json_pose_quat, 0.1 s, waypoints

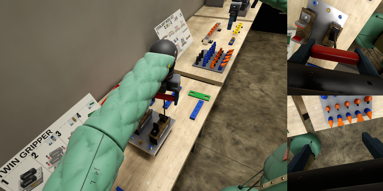R 513 -671 318, 0 0 -100, 0 -100 0, 110. L 599 6 259, 0 0 -100, -97 -23 0, 83. Base. Camera 376 408 738, 45 -56 -70, -83 -54 -11
{"right": {"position": [0.513, -0.671, 0.318], "rotation": [0.001, -1.000, 0.000, 0.001], "gripper": 0.110}, "left": {"position": [0.599, 0.006, 0.259], "rotation": [0.003, -0.784, 0.621, 0.001], "gripper": 0.083}, "base": [0.000, 0.000, 0.000]}

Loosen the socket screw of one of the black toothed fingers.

{"right": {"position": [0.512, -0.671, 0.318], "rotation": [0.000, -1.000, 0.000, 0.001]}, "left": {"position": [0.601, 0.007, 0.279], "rotation": [0.002, -0.721, 0.693, 0.000], "gripper": 0.060}}
